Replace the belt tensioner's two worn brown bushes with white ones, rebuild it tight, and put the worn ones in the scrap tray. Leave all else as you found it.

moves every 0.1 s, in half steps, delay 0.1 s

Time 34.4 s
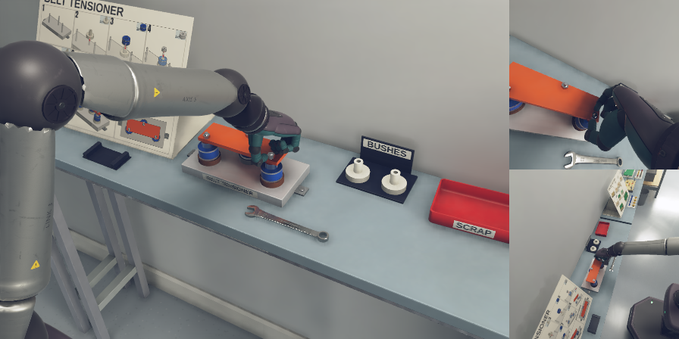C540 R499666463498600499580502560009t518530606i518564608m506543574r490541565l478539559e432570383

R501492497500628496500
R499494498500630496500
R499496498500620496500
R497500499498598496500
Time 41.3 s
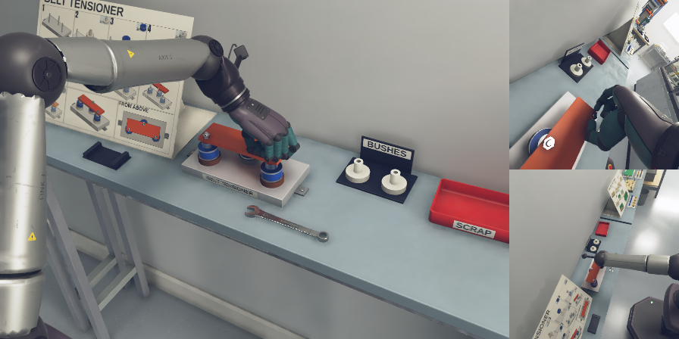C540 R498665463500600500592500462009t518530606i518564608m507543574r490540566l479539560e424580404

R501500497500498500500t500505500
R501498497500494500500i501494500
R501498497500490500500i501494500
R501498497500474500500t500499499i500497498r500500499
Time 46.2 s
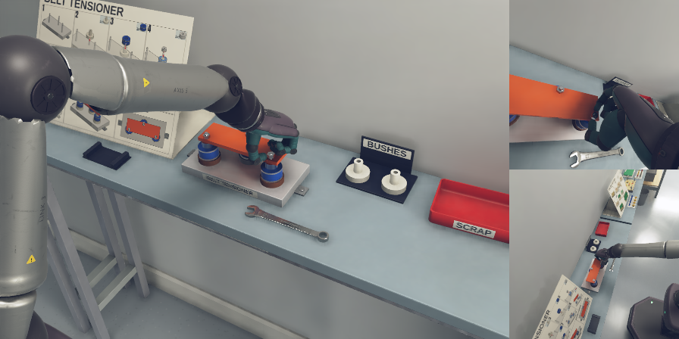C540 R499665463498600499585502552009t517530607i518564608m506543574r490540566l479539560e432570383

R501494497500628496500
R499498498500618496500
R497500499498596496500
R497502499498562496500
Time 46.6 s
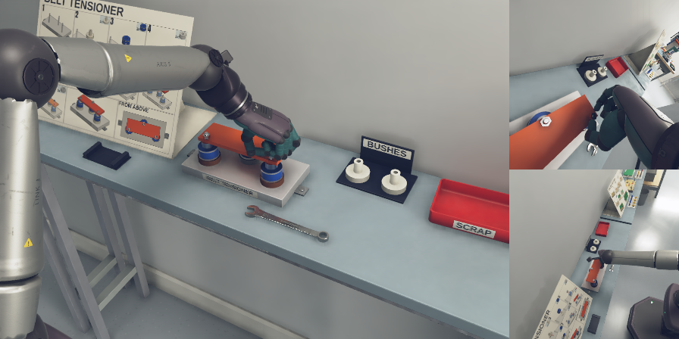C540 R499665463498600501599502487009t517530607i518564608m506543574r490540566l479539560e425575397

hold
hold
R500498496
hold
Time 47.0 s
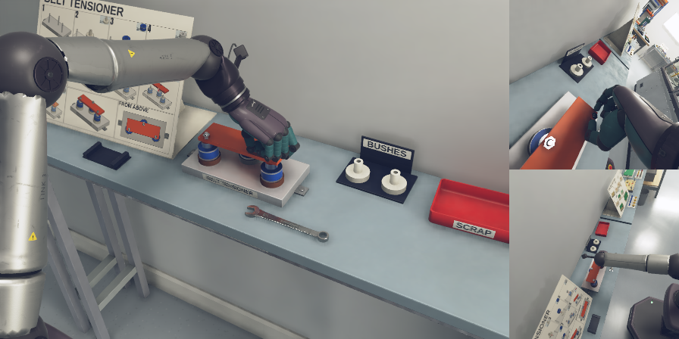C540 R498665463500600500592500462009t517530607i518564608m506543574r490540566l479539560e424579404

Rt500504500i500497500
Rt500505500i500495500
R501498497500496500500
R501498497500494500500i500495500
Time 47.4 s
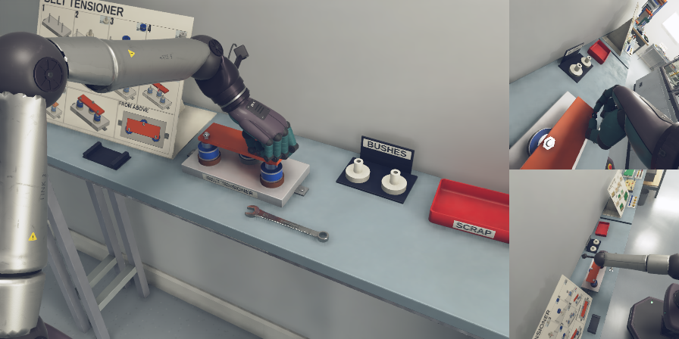C540 R498665463500600500592500461004t517533607i518561608m506543574r490540566l479539560e424579404

R501500497500490500500i501495500
R501500497500474500500t500497500i500499500
R501500497500452500500t501501498i501497498m500500499l500500499
R501498497501422502500t501506496i501494496m500500497r500500497l500500498
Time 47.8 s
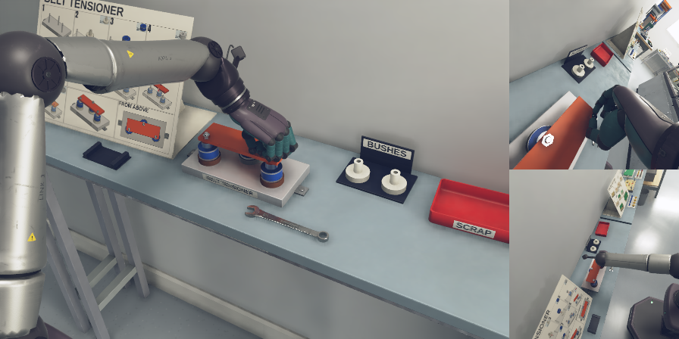C540 R499665463500600500596500473003t518533606i518559608m506543574r490540566l479539560e424578401

R501498497501398502500t501510495i502490494l501500497
R502498499500384500500m500500497r500500497
R502498499502382499500t501510495i502489495m500500497r500500497l501501497
R500500500502386499500m500500497r500500497
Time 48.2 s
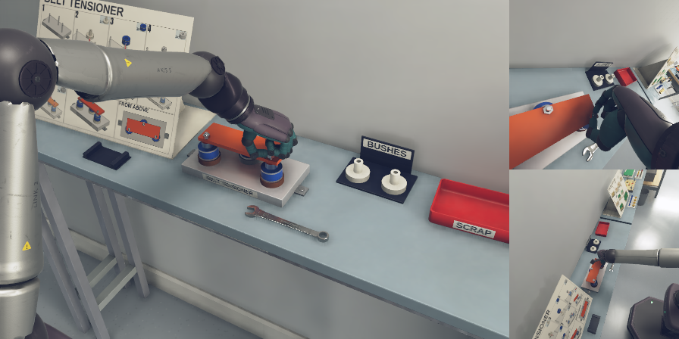C540 R499665463499600499595501531002t517534606i519558607m506543570r490540562l479539556e428571389

R499500498502392499500m500500497r500500497l500500498
R499500498502398499500m500500497r500501497l500500498
R499500498502400499500e615518409
R499500498503400501500m500500497r500501498l500501498
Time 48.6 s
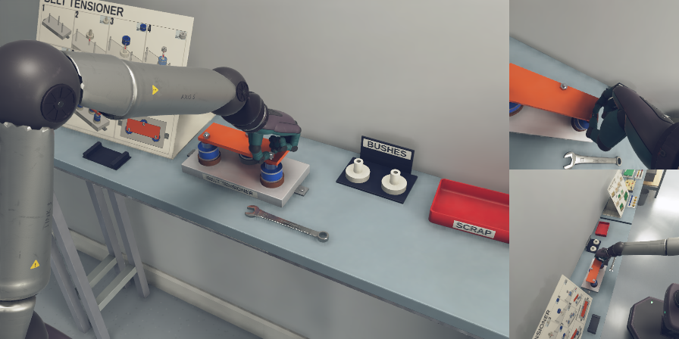C540 R499665463500600498562501578002t517534606i519558608m506543566r490540559l479540553e441571376

R500500500503396501500
R500500500503388501500
R500500500504378503500m500501499r500501499l500501499
R500498500502372504500
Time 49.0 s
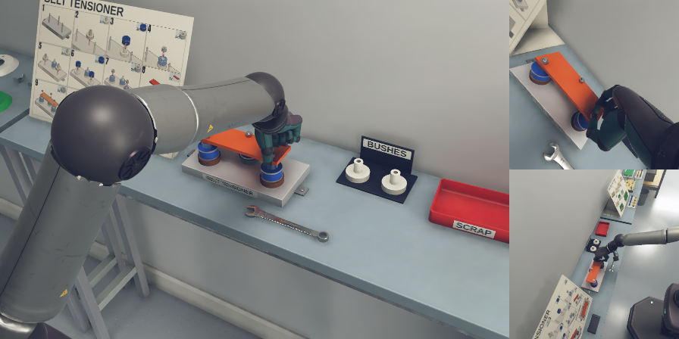C540 R499665464501600498516502599002t517534606i519558608m506543564r490541558l479540552e457577366

R500498500502370504500
R499500498502368504500m500501499r499501499l500501499
R499500498502370504500
R499500498502378504500
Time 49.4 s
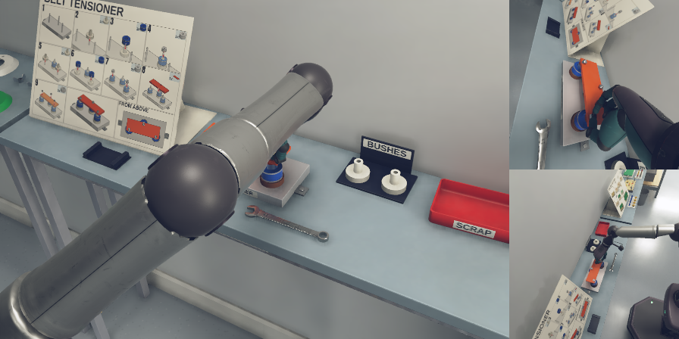C540 R499665464501600500439501580002t518534606i519557608m506545563r490542556l478542551e480599366

R499500498499394503500
R500500496499416503500
R500500496499440503500
R500500496499464503500
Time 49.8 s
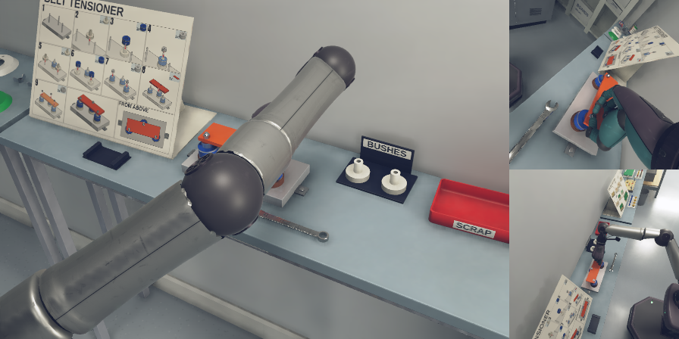C540 R499665464500600501408500540002t518534606i519558608m506545563r490542556l478542551e484610379

R501500497498482501500
hold
hold
hold
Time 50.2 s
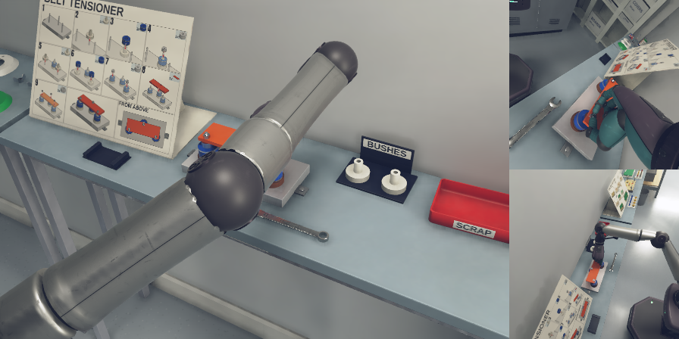C540 R498665464500600501405500532002t518534606i519558608m506545563r490542556l478542551e484612382

R503500496498506501500t501509495i502490494r500501500
R503498496498516501500t500504498i500495498
R503496496498538501500t500499500i499500500r500499500
R503494496498564501500t500497501i499503500r500499500
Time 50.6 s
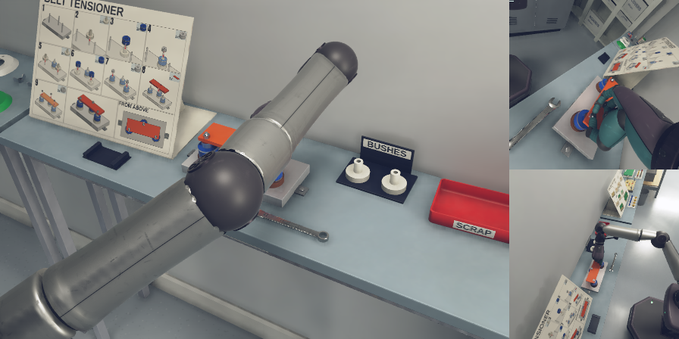C540 R499665464500600500408500539003t518534606i518558609m506545563r490543556l478542551e484610380

R502494495500594500500t500495501i500505500e490438410
R502496495500616500500t500496500
R499498494500630500500i500504500m500499502r500500502l500499501
R499498494501636502500m500499506r500500504l500498504
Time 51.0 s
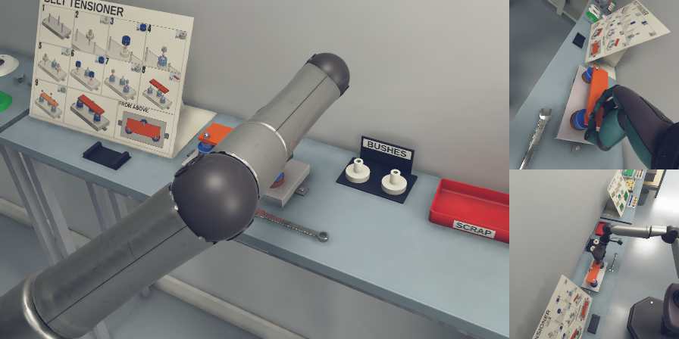C540 R499664464501600499443501582010t518529606i518563609m506545563r490542557l478542551e480599365

R499500494501640502500m500498507r500499503l501497504
R499502494501640502500i499500499m500499507r500499506l501499505
R499502494502632499500m500500506
R499498494502620499500r500499504l500500503
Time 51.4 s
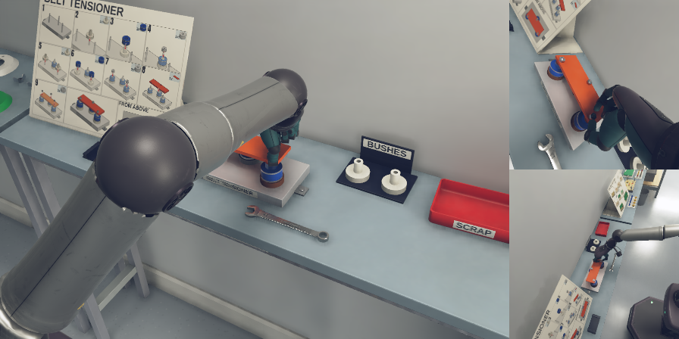C540 R499665464499600498514502599009t518529606i518564608m506543572r490541563l478540557e462580364

R501494493504612498500r500500502
R500492496504606498500r500500502l500500502
R500492496504604498500
R501490497501606497500l501500501
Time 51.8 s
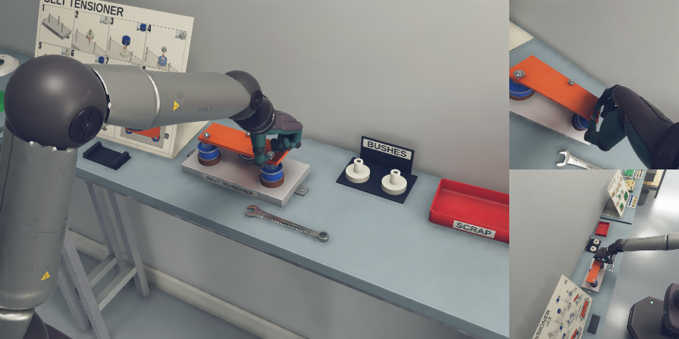C540 R499665463499600499561502579010t518529606i518564608m506543574r490540565l478539559e445572373

R501490497501612497500
R501490497500620496500m500500501e427516589
R501492497500628496500
R501494497500630496500
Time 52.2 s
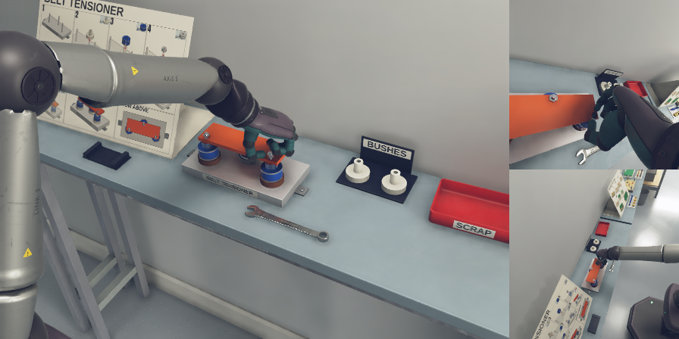C540 R499665463498600500598502522010t518529606i518564608m506543574r490540566l479539559e427572390

R499498498500620496500
R497502499498598496500
R496502497498562496500
hold
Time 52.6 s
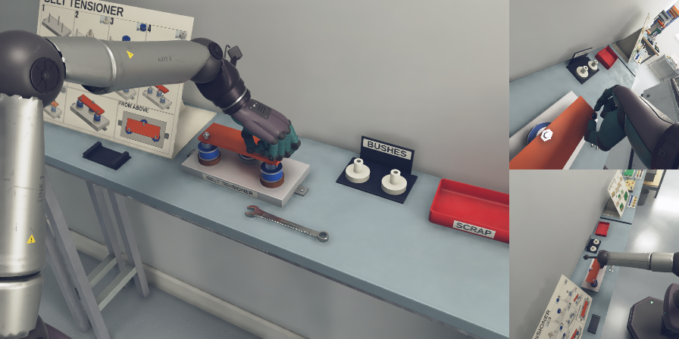C540 R499665463499600500595501469010t518529606i518564608m506543574r490540566l479539559e425577400

hold
R501498497500504500500
hold
Rt499503500i500497500
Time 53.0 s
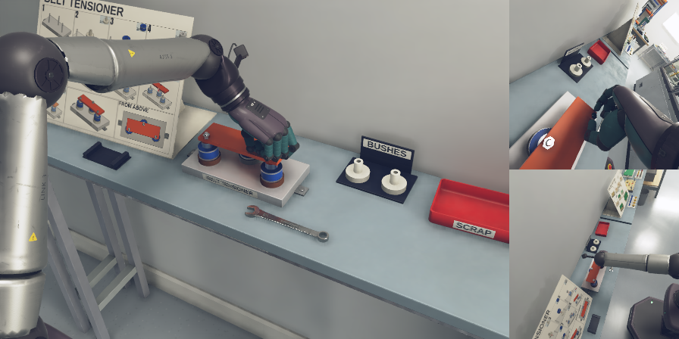C540 R498665463500600500592500461010t518529606i518564608m506543574r490540566l479539559e425579403

Rt499505500i500495500
R501500497500496500500i501495500
R501500497500494500500t500503500i501495500
R501500497500488500500i500495500
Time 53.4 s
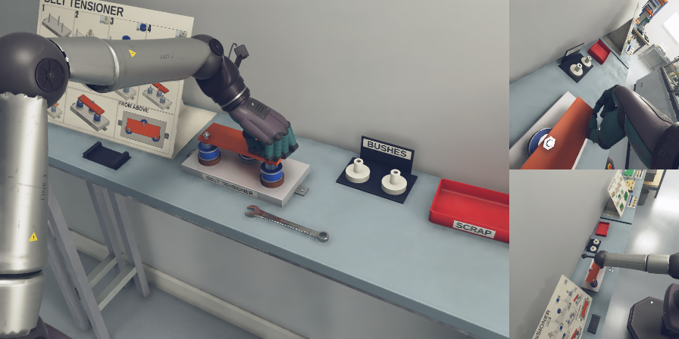C540 R498665463500600500593500463003t517534606i518559608m506543574r490540566l479539559e425579403

R501498497500474500500t500498499i500499499
R501498497500452500500t501502498i501496497m500500498r500500498l500500499
R501498497500424500500t501507496i502492495m500500497r500500497l500500497
R501500497500398500500t501509496i502491495m500500497
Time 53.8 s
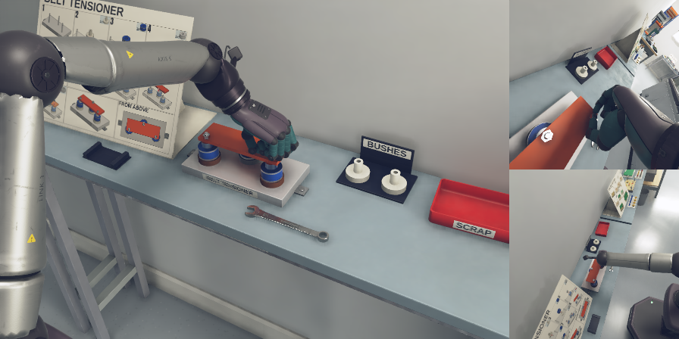C540 R499665463500600500598500478003t518533606i519558607m506543573r490540565l479539559e425578401

R501500497501384502500t501510496i502489495m500500497r500500497l501501497
R501500497503378501500m500500497r500500497
R501500497502382499500t502510495m500500497l501501498
R501502497502390499500m500500497r500500497l500500498
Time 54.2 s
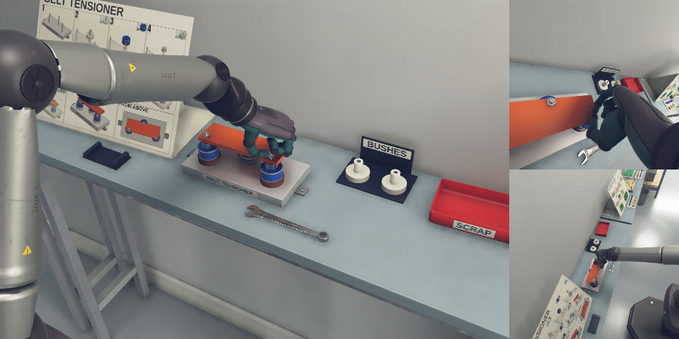C540 R499665463498600499592502539002t517534606i520558607m506543569r490540561l479540555e428571388

R501502497502398499500
R501502497502400499500m500500497r500501497l500500498e617520410
R499502498502398499500
R500502500503392501500m500500497r500501498l500501498
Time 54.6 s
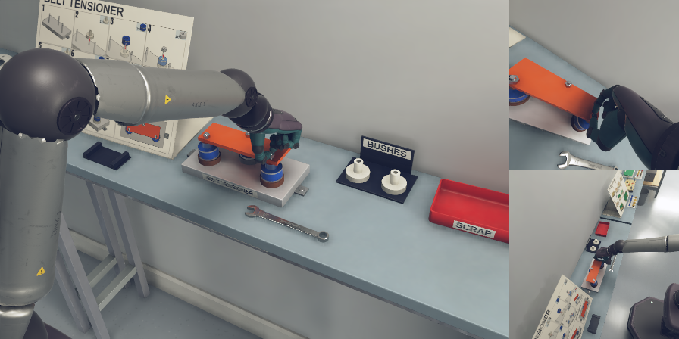C540 R499665463500600498550501587001t517534606i520558608m506543565r490541558l479540553e447572372

R500500500504384503500
R500500500504376503500
R500500500504370503500m500501499r499501499l500501499
R500500500504368503500
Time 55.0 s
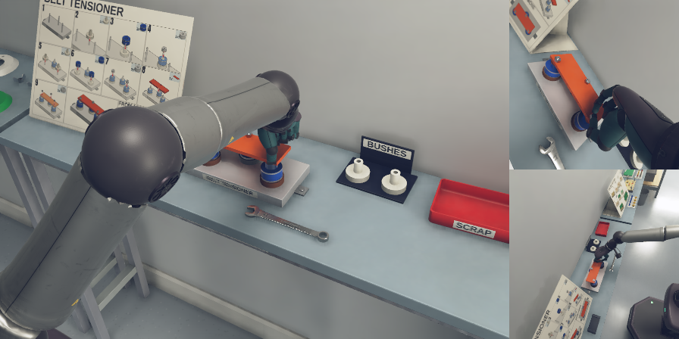C540 R499665464501600499495502600002t517534606i520558608m506543564r490541557l478541551e464582363

R500500500502368504500
R499500498502372504500
R499502498499380503500
R499502498499398503500
